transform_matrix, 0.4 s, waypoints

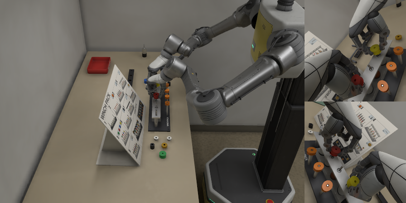R 599 -77 116, 0 0 -100, 86 50 0, 19, tips 16 32 134, 26 66 135, 7 68 135, -11 44 65. L 599 36 116, 0 0 -100, -87 50 0, 20, tips 15 -32 134, 25 -67 135, 6 -68 135, -11 -45 64. Base. Camera 582 1278 988, 3 -80 -59, -100 -3 0
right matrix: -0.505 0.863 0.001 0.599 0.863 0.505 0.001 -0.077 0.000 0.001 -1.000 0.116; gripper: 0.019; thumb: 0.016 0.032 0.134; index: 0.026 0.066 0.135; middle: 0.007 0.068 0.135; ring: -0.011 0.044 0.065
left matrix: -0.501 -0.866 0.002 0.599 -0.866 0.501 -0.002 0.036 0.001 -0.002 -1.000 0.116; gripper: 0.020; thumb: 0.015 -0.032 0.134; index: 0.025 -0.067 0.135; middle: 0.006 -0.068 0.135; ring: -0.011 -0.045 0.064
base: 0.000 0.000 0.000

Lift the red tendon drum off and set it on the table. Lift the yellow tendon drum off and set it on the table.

right matrix: -0.506 0.863 0.001 0.598 0.863 0.506 0.002 -0.077 0.001 0.002 -1.000 0.146; gripper: 0.004; thumb: 0.017 0.045 0.131; index: 0.024 0.061 0.133; middle: 0.007 0.061 0.132; ring: -0.011 0.045 0.061
left matrix: -0.501 -0.865 0.000 0.599 -0.865 0.501 -0.001 0.035 0.001 0.000 -1.000 0.147; gripper: 0.005; thumb: 0.016 -0.041 0.131; index: 0.025 -0.064 0.134; middle: 0.007 -0.063 0.134; ring: -0.011 -0.046 0.060
